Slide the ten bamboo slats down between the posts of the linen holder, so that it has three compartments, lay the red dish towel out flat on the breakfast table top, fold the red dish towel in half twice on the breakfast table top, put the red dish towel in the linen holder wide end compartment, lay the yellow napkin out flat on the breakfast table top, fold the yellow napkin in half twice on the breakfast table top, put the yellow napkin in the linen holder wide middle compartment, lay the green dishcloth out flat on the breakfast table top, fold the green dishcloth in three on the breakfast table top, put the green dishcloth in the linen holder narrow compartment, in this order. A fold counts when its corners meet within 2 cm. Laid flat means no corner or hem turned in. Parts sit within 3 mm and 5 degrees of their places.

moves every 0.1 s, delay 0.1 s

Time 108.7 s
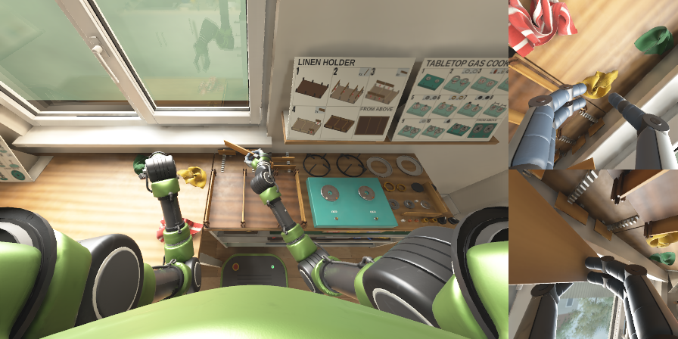C558 R494671377456555571429527435000t500482647i512498637m488498637e550654252 L408657344483597520439474575032t500531646i512482647m488482646e443654248 E500558

R521512471499520501500
R521512471499520501500
R521513470499520501500
R522512471499520501500
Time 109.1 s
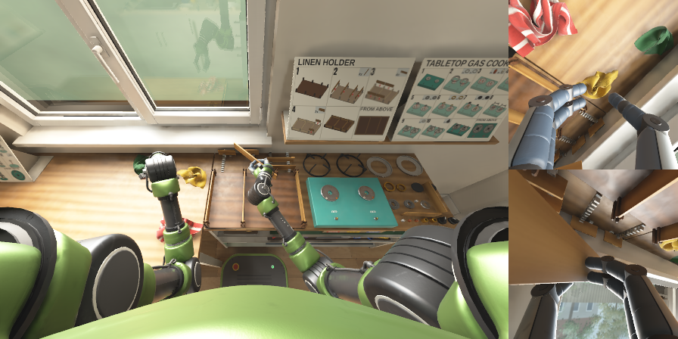C558 R501675368472555578416526451000t500482647i512498637m488498637e553654246 L408657344483597520439474575032t500531646i512482647m488482646e443654248 E500558

R522512471499520501500
R522511472499520501500
R522512473499520501500
R522513474499520501500
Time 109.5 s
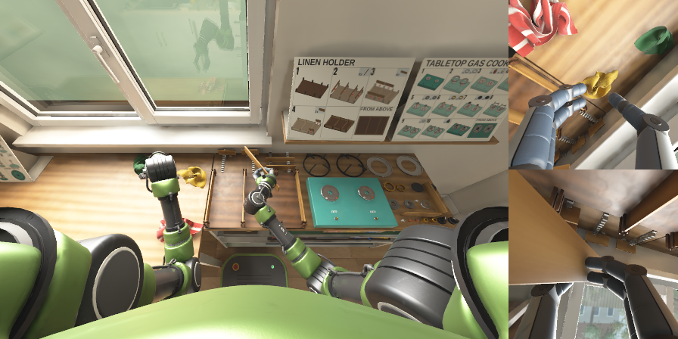C558 R508678359488556582408524470000t500482647i512498637m488498637e556654244 L408657344483597520439474575032t500531646i512482647m488482646e443654248 E500558

R522513474499520501500
R522513473499520501500
R523512472499520501500
R523512472498520501500
